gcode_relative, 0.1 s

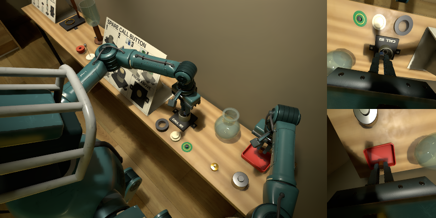R 584 -256 76, 0 0 -100, -6 100 0, 13. L 489 50 99, 0 0 -100, 1 100 0, 13. Base. Camera 130 -321 817, 33 49 -81, 76 -64 -8

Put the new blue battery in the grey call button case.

T1 G91 G1 X0.0 Y0.0 Z0.0 A0.0 B0.0 C0.0 S7.5
T2 G91 G1 X2.1 Y2.7 Z-8.6 A0.1 B0.0 C0.5 S7.6
